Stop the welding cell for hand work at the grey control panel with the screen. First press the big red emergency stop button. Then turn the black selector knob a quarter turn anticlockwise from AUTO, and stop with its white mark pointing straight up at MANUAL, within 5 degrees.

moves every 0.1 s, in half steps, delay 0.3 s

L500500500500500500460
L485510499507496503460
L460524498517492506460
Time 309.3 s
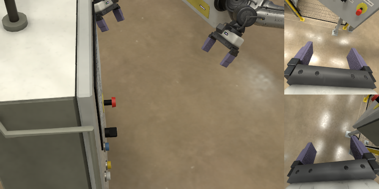C548 R467816635541581457441488420094e445817727 L561795560444573461446503584094e667775581

L435540497524488511500
L420550497525486512460
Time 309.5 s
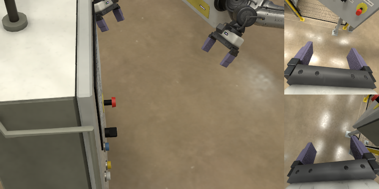C548 R467816635541581457441488420094e445817727 L561795560444573461445503584094e667775581

L413554497525486512460
L412554496525486512460
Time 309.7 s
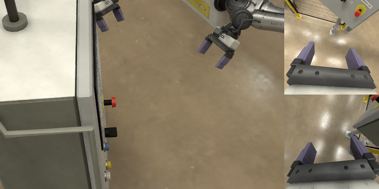C548 R467816635541581457441488420094e445817727 L555798560443574464443495582082e664776577

L413554497525486512460
L413554497526486510460
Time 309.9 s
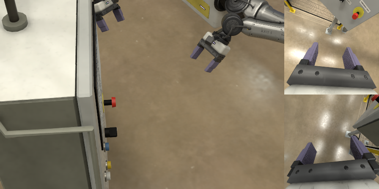C548 R467816635541581457441488420094e445817727 L547804560441575468439485578064e656780568

L412554496526486510460
L412556496525486512462
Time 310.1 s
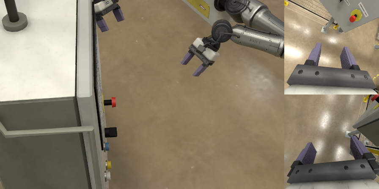C548 R467816635541581457441488420094e445817727 L537809559440575472436475573052e647788560

L414554495525488512500
L414554495525488512500e426560487
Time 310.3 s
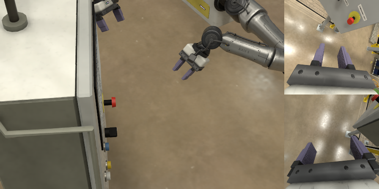C548 R467816635541581457441488420094e445817727 L528815559438575477433466566034e637797554

L412552494525486512500e424560492
L412552496524486511500
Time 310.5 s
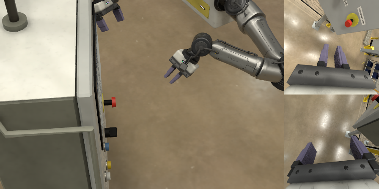C548 R467816635541581457441488420094e445817727 L519821559436575481432457559016e627806550

L412552496525486512500
L410550494525486512500
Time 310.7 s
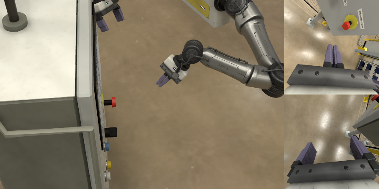C548 R467816635541581457441488420094e445817727 L510827558434574485431449552000e619812549

L421544493525486512500
L435536497525486512500
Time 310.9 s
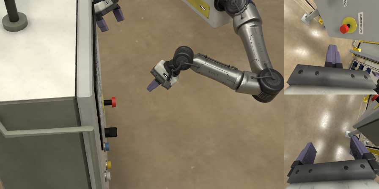C548 R467816635541581457441488420094e445817727 L500832558432572488431442543000e611819549

L458522497518490509500
L482508497
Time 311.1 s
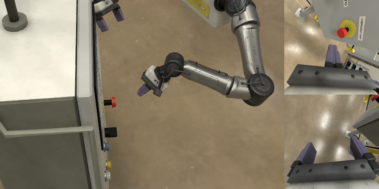C548 R467816635541581457441488420094e445817727 L491837557430571492431436534000e603825549

L497500497501498503500
hold
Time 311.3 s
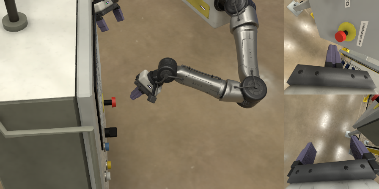C548 R467816635541581457441488420094e445817727 L485841557427568495432430524000e598830551

hold
L485512499506494500500
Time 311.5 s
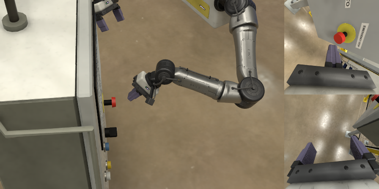C548 R467816635541581457441488420094e445817727 L484841557427568495433429523000e596832551

L461534496517484500500
L448542497525476501500
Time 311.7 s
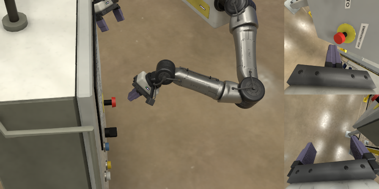C548 R467816635541581457441488420094e445817727 L484841557426567495433429522000e596832551

L449532500529474503500
L460516500521480502500
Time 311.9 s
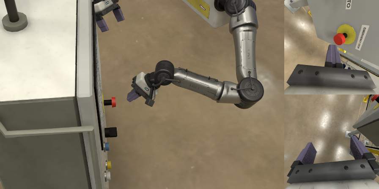C548 R467816635541581457441488420094e445817727 L482843556426568495433428518000e595832552

L468504499508490501500
L475500497
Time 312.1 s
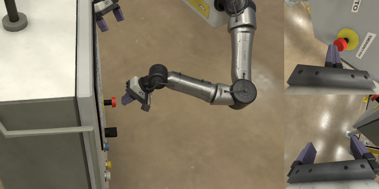C548 R467816636541581457441488420094e445817727 L476848556427568495432427504000e590836554

L477500498
L482500497
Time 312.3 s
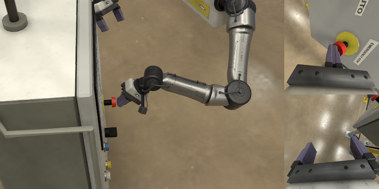C548 R467816636541581457441488420094e445817727 L472849556427568495432427495000e585839555

hold
hold
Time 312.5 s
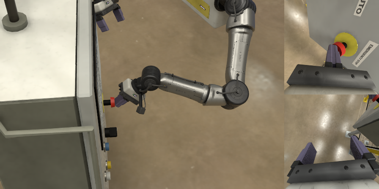C548 R467816635541581457441488420094e445817727 L470849556427568494432426495000e583839556

L511498494501500509500
L530498488499500519540
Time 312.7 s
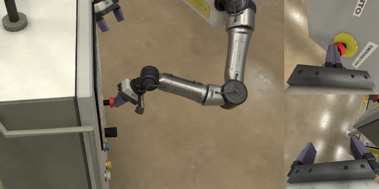C548 R467816635541581457441488420094e445817727 L469849556427568494432427495000e581839556

L544498470496500526540
L544502452496500533540
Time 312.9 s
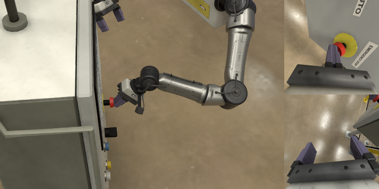C548 R467816635541581457441488420094e445817727 L469849556427568494432426495000e581839556

L532500437497500535540
L520500431498500538537
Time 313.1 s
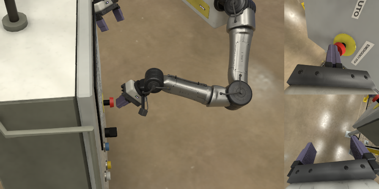C548 R467816636541581457441488420094e445817727 L473849554421561494439421495000e586840556

L509500426498500538500
L503502426497500537500
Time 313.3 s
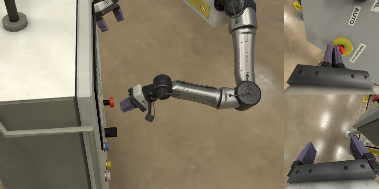C548 R467816636541581457441488420094e445817727 L477849548414551493449414496009e595840555

L497500430496500533500e499504502
L493498435497500531500e483532517
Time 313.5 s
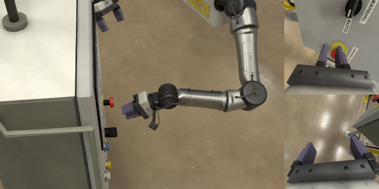C548 R467816636541581457441488420094e445817727 L479849541408539493461408497027e601840556

L490498443497500531500e463568540
L489500451497500535500e447590559
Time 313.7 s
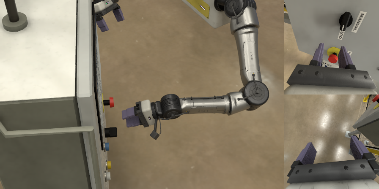C548 R467816635541581457441488420094e445817727 L479849533404527493473404498042e603840555

L492502465497498529500
L498502484498498516500
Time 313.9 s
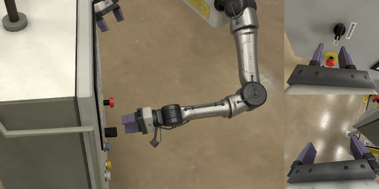C548 R467816635541581457441488420094e445817727 L478848527402516493484401499042e601843557

L500498496
hold
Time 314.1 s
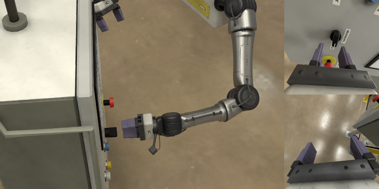C548 R467816636540581457441488420094e445817727 L477849522400504493496400499042e596852563

hold
hold
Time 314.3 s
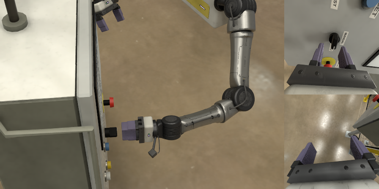C548 R467816636541581457441488420094e445817727 L477849520400500492500400500042e592856566

L481492495
L460486487500500500492
L453488488
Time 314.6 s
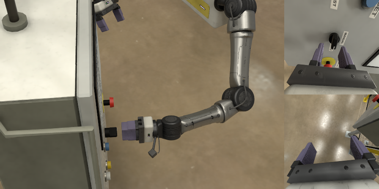C548 R467816635541581457441488420094e445817727 L477849520400500492500400500042e592857566

L461496496500500500482
L475502499
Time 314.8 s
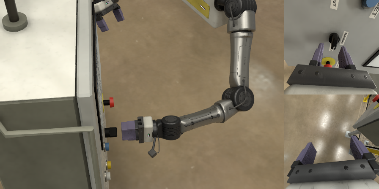C548 R467816636541581457441488420094e445817727 L475848520400500492500400500042e591856566

L484500498
hold
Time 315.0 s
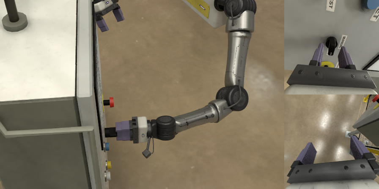C548 R467816635540581457441488420094e445817727 L470847519400500492501400500042e585855566

hold
hold
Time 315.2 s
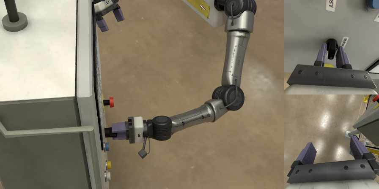C548 R467816636541581457441488420094e445817727 L467847519400500492500400500024e581855567

L500500500500500500476
hold
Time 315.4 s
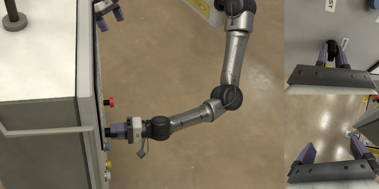C548 R467816635541581457441488420094e445817727 L466847518400500492500400500024e580855567

hold
hold
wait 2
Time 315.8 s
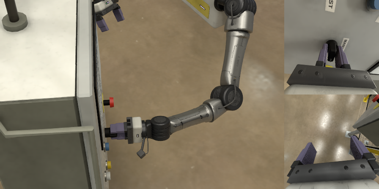C548 R467816635541581457441488420094e445817727 L466847518400500492500400500024e580855567

hold
L500500500500500500500
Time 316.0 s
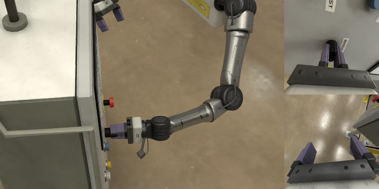C548 R467816635541581457441488420094e445817727 L466847518400500492500400500015e580855567

L500500500516500502500
L500500500544500504500e508490490
L500500500571500506500
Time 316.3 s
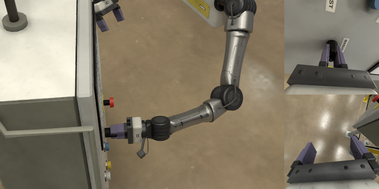C548 R467816635541581457441488420094e445817727 L466847518400500492500400500015e580855567

L500500500591500507500
L500500500604500508500
